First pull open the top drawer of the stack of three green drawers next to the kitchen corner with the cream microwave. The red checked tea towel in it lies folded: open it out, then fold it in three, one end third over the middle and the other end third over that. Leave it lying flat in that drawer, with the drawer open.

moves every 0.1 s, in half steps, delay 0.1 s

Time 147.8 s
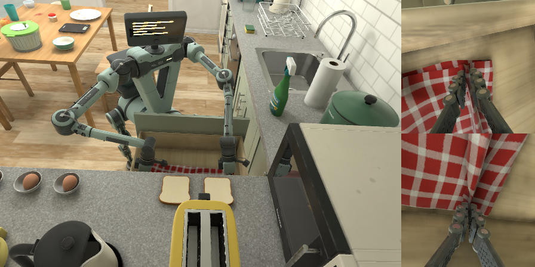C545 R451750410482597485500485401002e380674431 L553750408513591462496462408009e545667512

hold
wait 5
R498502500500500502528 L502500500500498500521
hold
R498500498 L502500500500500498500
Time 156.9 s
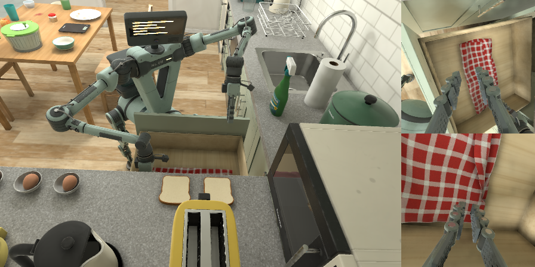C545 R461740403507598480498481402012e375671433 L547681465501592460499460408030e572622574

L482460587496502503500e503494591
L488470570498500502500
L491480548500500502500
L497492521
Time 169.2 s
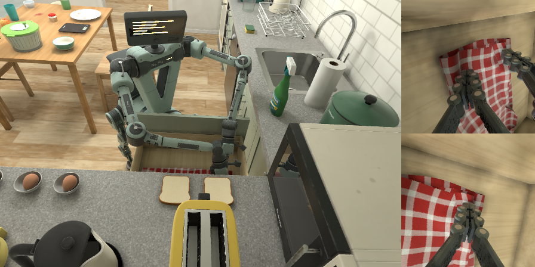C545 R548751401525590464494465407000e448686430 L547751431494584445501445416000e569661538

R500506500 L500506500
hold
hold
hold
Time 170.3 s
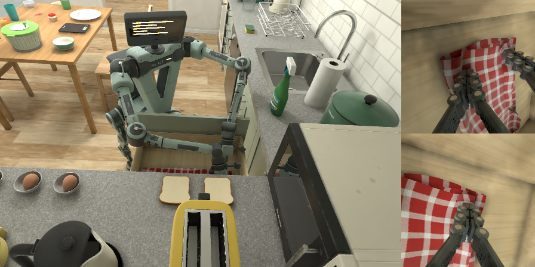C545 R548753400525590464494465407000e448687430 L547754431495583445501445416000e569662537

R499502468
R499502466
R499502462
R501502465
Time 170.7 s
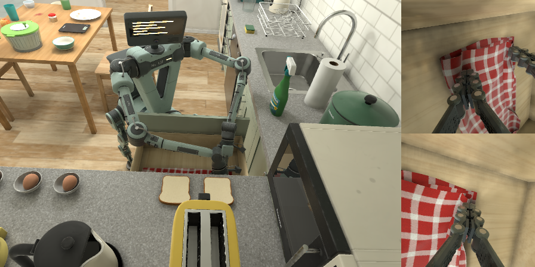C545 R547753393525590464494465407000e449686431 L547754431495583445501445416000e569662537

R501502467
R499502468
R500502470
R500500472
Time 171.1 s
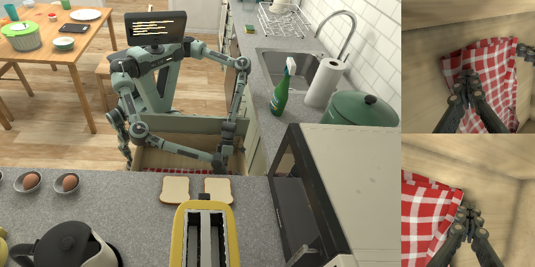C545 R547753386525590464494465407000e451686431 L547754431495583445501445416000e569662537

R502494484
R501484496
R500468512
R499458522
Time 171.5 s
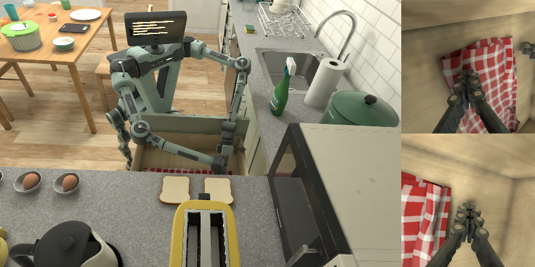C545 R548751383525590464494465407000e452684431 L547754431495583445501445416000e569662537

R502462526
R501476524
R500488514
hold
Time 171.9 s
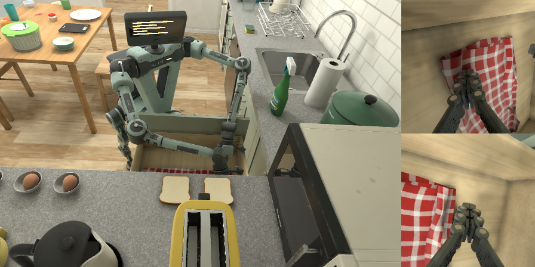C545 R548744388525590464494464407000e450682430 L547754431495583445501445416000e569662537

hold
hold
R483498510499502508500 L490492503
R462496520499502518500 L477480505
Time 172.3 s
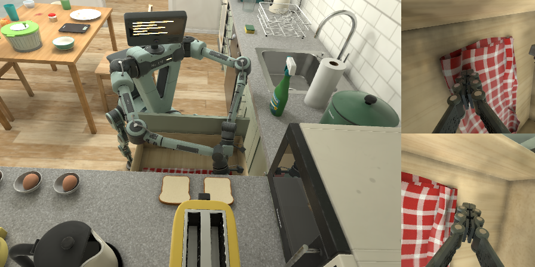C545 R547744388524590464494464407000e450682429 L547754431495583445501445416000e569662537

R443492526499504522500 L458466506502502500500
R430494530499504522500 L442466506
R422498532500502516500 L422476503
R415502528 L407490501e477484469
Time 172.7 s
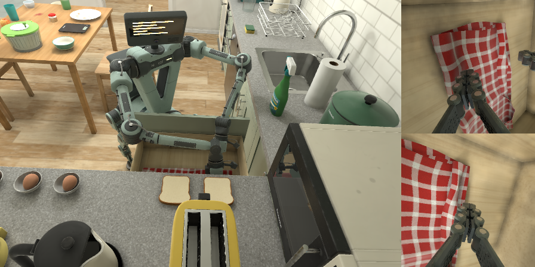C545 R534742395510592462497462407000e445680427 L537747432494584446500446416000e569658536

R411504527 L399494500e473488464
R413504529 L397494501e470496462
R413504529 L399496500e468506460
R415508526 L401500502e466512460
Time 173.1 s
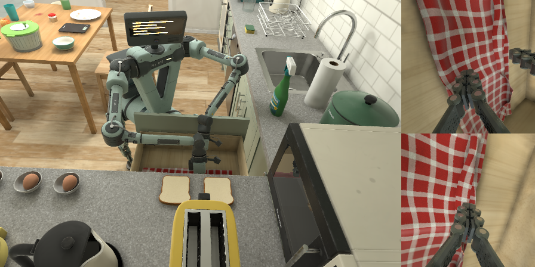C545 R513742402509592462498462407000e423679423 L512746432494584446500446416000e561656526

R422522521 L413514502e475542469
R434534516e464500503 L431528500e478558477
R453540509e460508504 L456536500e482560486
R470538504 L474536500e494558499
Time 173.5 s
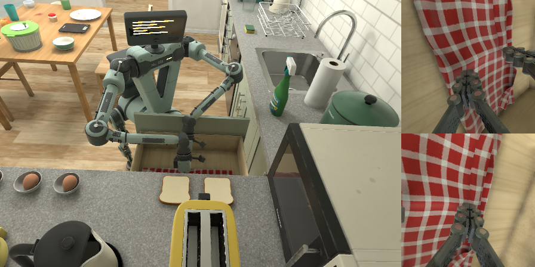C545 R499749405508592463498463407000e410680424 L496751433495584446500446416000e556666521

R485526496 L488526500
R496516488 L496516501
R499508478
R502502469 L500508502
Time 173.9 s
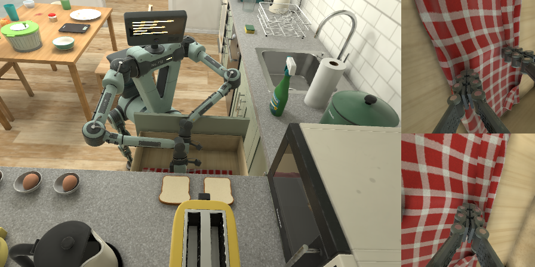C545 R497753404508593463498463407000e409681424 L495754433494584446500446416000e555671521

R501500464
R501500462
R501500462
R501502462
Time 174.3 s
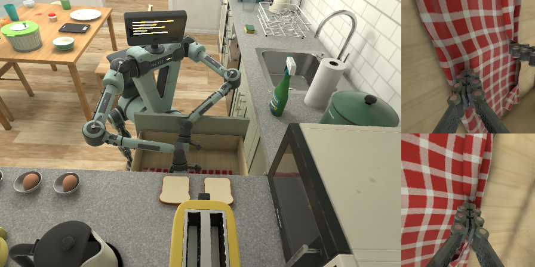C545 R497753395508593463498463407000e409681424 L495754433494584446500446416000e555671521

R499502462
R499502462
R499500464
R500494472
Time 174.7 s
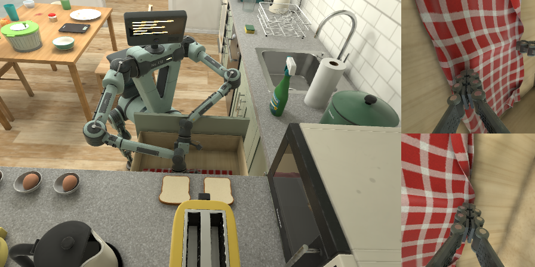C545 R497753387508593463498463407000e410680424 L495754433494584446500446416000e555671521

R501476492
R500462512
R499460524
R500468528
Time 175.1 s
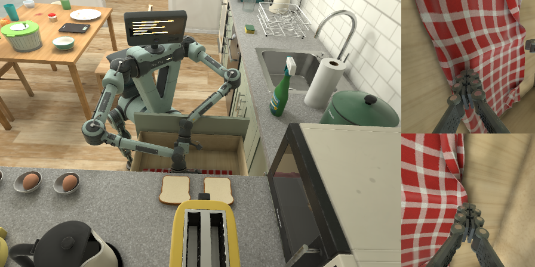C545 R497747387508593463498463407000e409679423 L495754433494584446500446416000e555671521

R501482518
hold
hold
hold
hold
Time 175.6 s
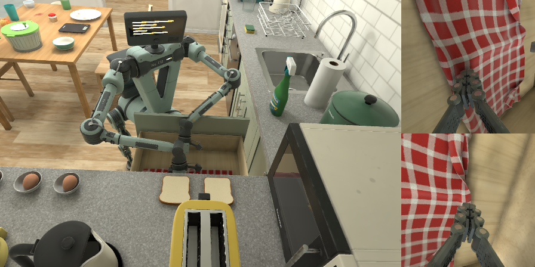C545 R497743390508593463498463407000e408677423 L495754433494584446500446416000e555671521

hold
R522498515507500503500 L508490503
R547496532515502506500 L523472505
R561496544519502505500 L551464501500498502500
R564502549523500503500 L575470499e535472535
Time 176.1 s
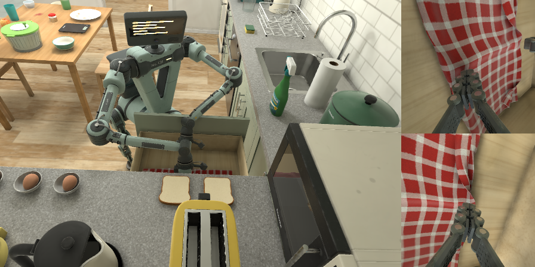C545 R505743396505596472498472404000e418678423 L500749433494584446501446416000e559668524

R559512548522500501500 L587488500e536476539
R553524543520500499500 L583506500e529488534
R536538527514498500500e535514507 L559526500
R522544511508498499500 L532538499
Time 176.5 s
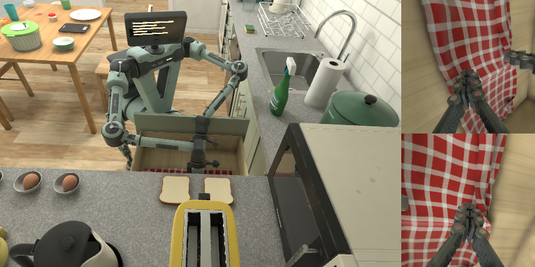C545 R516747405505599485498485401000e428680424 L516749433494584446501446416000e564665530

R510536499502500498500 L514532500
R501526490498500498500 L504522501
R499508480492500499500 L500510500
R500502470488500500500
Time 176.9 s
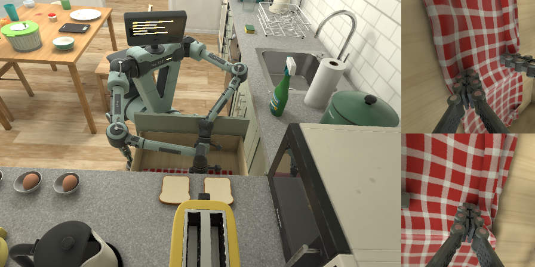C545 R518753403505599485498485401000e431683425 L519753432494584445501445416000e565668531

R501498464486500500500
R501496462486500500500
R500498460486500500500
R500500460484502500500
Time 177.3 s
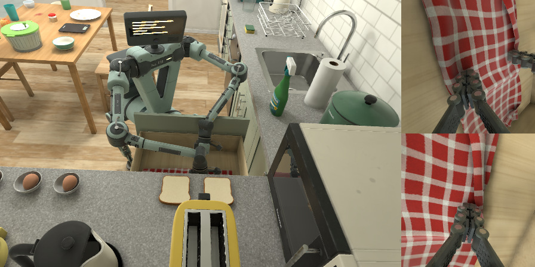C545 R517752395505597474498474403000e431682425 L519753432495583445501445416000e565668531

R502504459484502500500
R502506459486500500500
R501504462488500500500
R500496470492500501500
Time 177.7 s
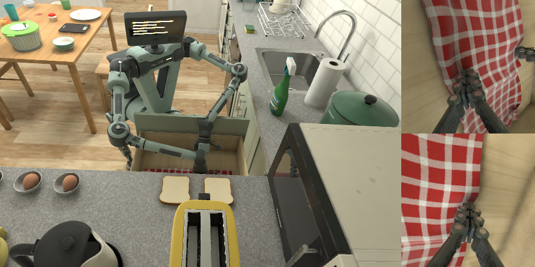C545 R518753387505594465498465406000e432682425 L519753432495583445501445416000e565668531

R501478490
R500464512
R499460524
R502466526
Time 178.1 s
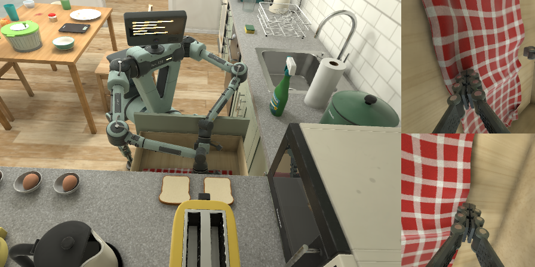C545 R517746388505593462498462407000e431679424 L519753432495583445501445416000e565668531

R501482518500500500500
hold
hold
hold
R502502498
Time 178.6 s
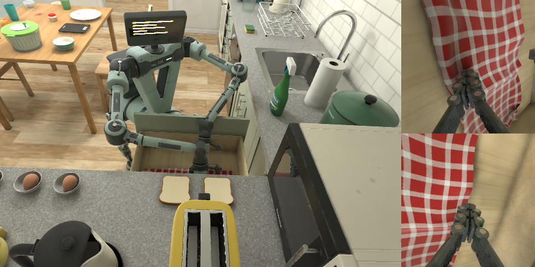C545 R517743390505592462498462407000e431678424 L519753432495583445501445416000e565668531

hold
R489500506502500502500 L493508505
R464500515509500505500 L486496502502502500500
R439498525513502504500 L472482500
R418496536517502506500 L459466494
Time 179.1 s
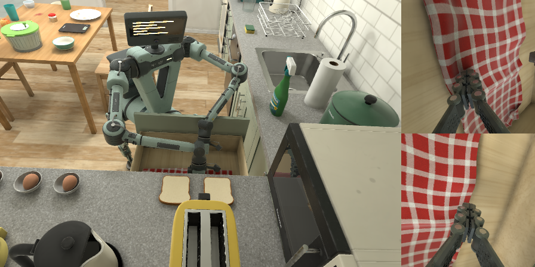C545 R514743391503594465498465406000e428678423 L518754433494584446501446416000e565668531

R407498540517500506500 L443472496502502500500
R404504536516500502500 L429486498e473492468
R404508534514500500500 L419492500500500500500e466498462
R404508534514500502500 L415496502e462504461
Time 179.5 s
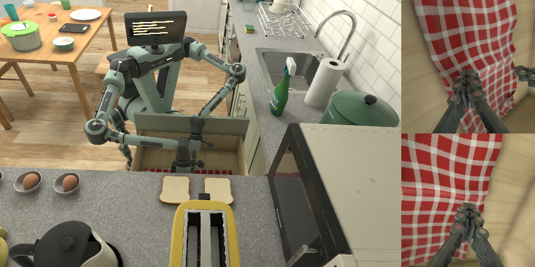C545 R495743399501597476499476403000e410677423 L506748432494584447500447415000e561666526

R410514531514500502500 L423504501e465510467
R420528522512500500500 L439520501e468522472
R441538513510500501500 L458530500e475532481
R462538505508500501500 L474536500e485548494
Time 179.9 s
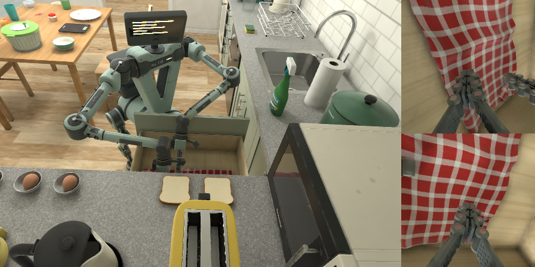C545 R475746406501599484499484401000e391674427 L489749432494584447500446416000e553668518

R480532499 L488532500e495550505
R489522492498500502500 L496522501
R490514485494500501500 L500516502
R489508477492500499500 L500516502
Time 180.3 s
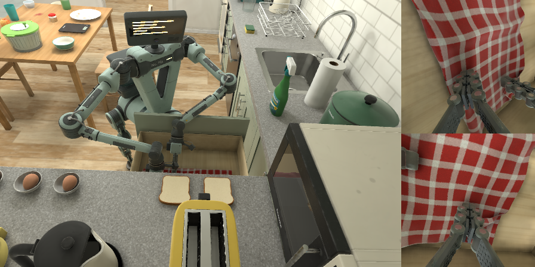C545 R469753405500599486499486401000e387675428 L486754432494584446500446416000e551676518

R484500470490500501500
R483496466488500502500
R485496464488500500500
R483498464488500500500 L501518504
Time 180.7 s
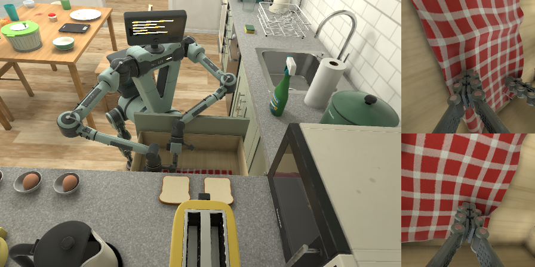C545 R466753400500598479499479402000e385674429 L486754432494584445500445416000e551677518

R483500464486502500500
R483504464486500500500
R483506464488500500500
R482508462490500501500
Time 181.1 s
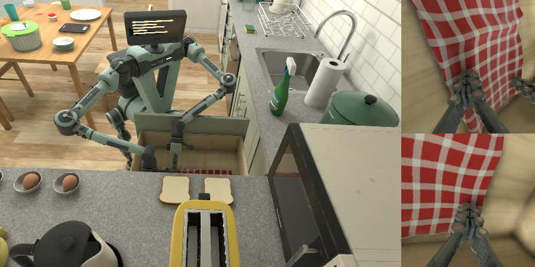C545 R462752393501595470499470405000e382674430 L486754431494583445500445416000e551677518

R485504466492500501500
R488498471494500501500
R490486487496500501500
R497470508
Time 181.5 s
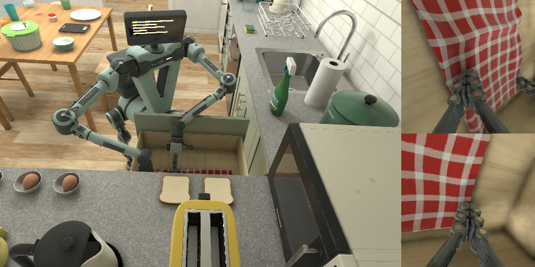C545 R459752386500593463499463407000e380673431 L486754431494583445500445416000e551677518

R501462524
R503468532
R501480524
R501492510
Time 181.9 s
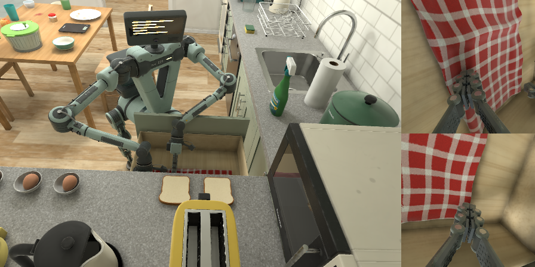C545 R458745390500593462499462407000e377671432 L486754431494583445500445416000e551677518

hold
R502504498
hold
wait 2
R501506496
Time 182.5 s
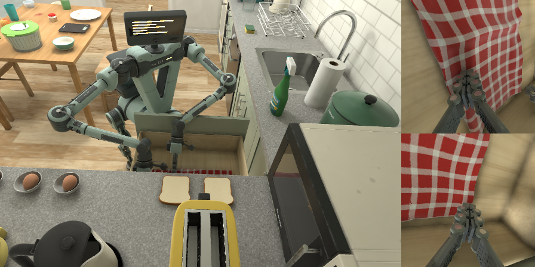C545 R458743392500593462499462407000e377671432 L486754431494583445500445416000e551677518

R503506495
hold
hold
R501486506504500499512 L503504506506500499500
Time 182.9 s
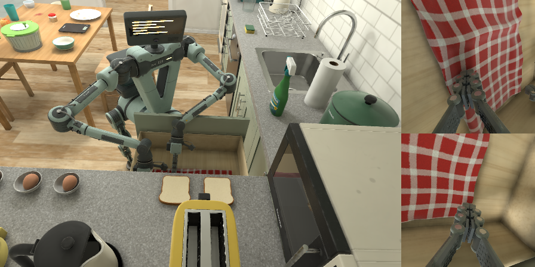C545 R458744392500593463499463407000e377671432 L486754431494583445500445416000e551677518

R502466516506500499522 L505488503508500501500
R504446526508500501500 L514466498510500501500
R503430536510500503530 L525454490510498499500e503456495
R500424542510500501500e496476501 L552466480512498496500
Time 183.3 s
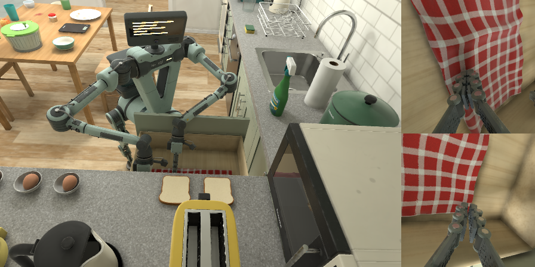C545 R459735396500594467499467406015e376669433 L488749431494587450500450413000e551671517

R497422547510500501515 L577482473513500494500
R495420547512500500500 L590490469511498494500
R495420549512500500509 L592492468511498494500
R495420549512500502500 L592494468511500492500
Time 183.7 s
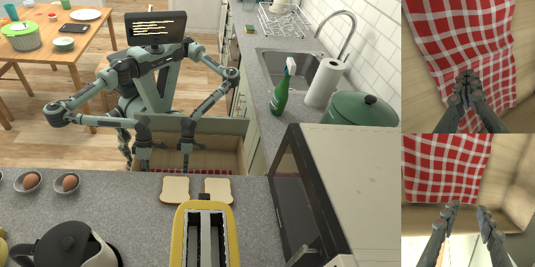C545 R458719405500596474499474404037e374665433 L502745426498590457500457410000e553668518

R495420551512500502509 L592494468511498492500e495494497
R495420551512502500500 L592496468511498492500e488496490
R495418549512502500509 L591496471511498492500e484498486
R495418549512500500500 L585506474509498493500
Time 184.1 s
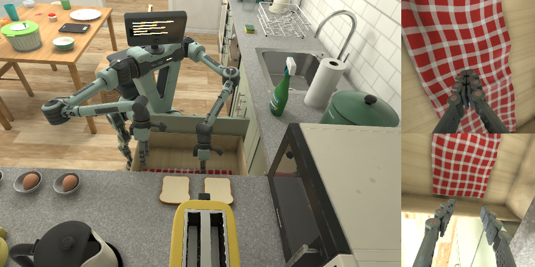C545 R457699417500598483498483402053e375661432 L525743418503594467498467406000e551667517

R497420549512500500504 L580520478509498491500
R496434541510500503500 L578528481508498489500
R496450531508500503500 L574528479506498489500
R498474516 L562526483507498491500
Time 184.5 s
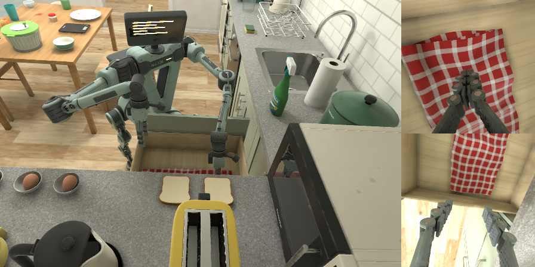C545 R456683427500599490499490401060e379657431 L543747414509596474498474403000e544672512

R501492506 L547518487505498493500
R500502500502500500500 L525510492
R500502500 L508504497499500496500
hold
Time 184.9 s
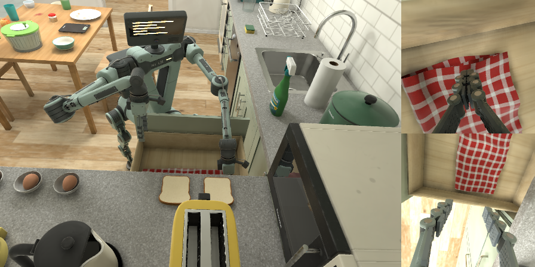C545 R456680428500600491499491400060e380657430 L551750412512597477498478403000e538674509

hold
hold
hold
R500500502e496492503
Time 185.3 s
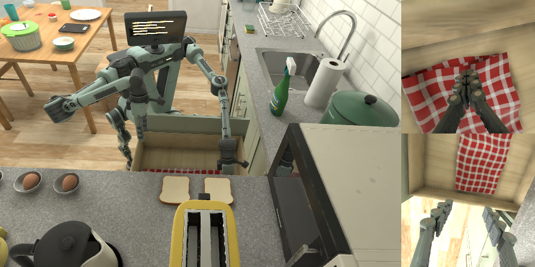C545 R456680428500600492499492400060e380657430 L551750411513596477497477403000e538674509

R500498502
hold
hold
hold
L500508500
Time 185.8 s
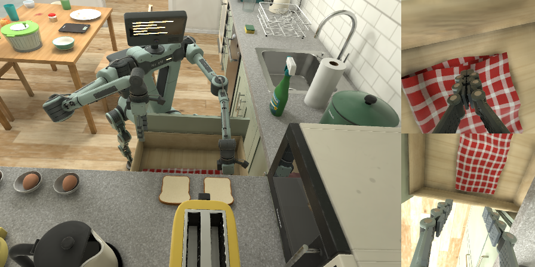C545 R456680428500600492499492400060e379656431 L551750411513596477497477403000e538674509

L502516498498500500500
L501518496
L504516497
L506508499
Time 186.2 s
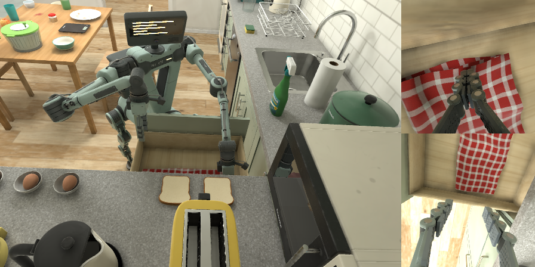C545 R456680428500600492499492400060e379656431 L552753411513596476497476403000e537676508

L512502498
L516504500
L516502500
L514494500
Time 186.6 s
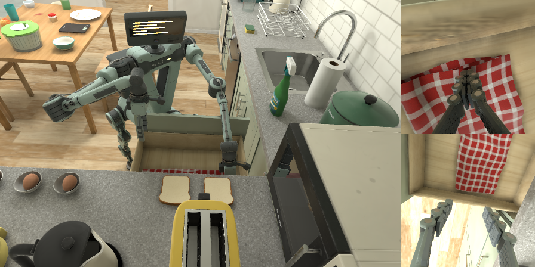C545 R456680428500600492499492400060e379656431 L555754411513596476497476403000e535677508

L508486501500500498500
L504476499
L500472500
L500482500
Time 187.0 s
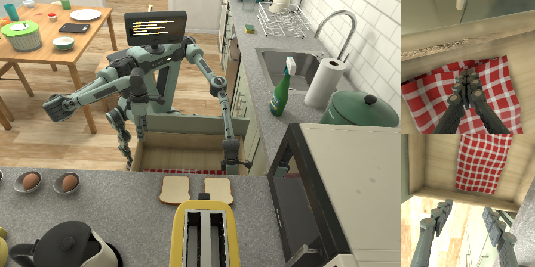C545 R456680428500600492499492400060e379656431 L556750411514596476497476403000e537675508

hold
L500500500
hold
L500496500500500500511
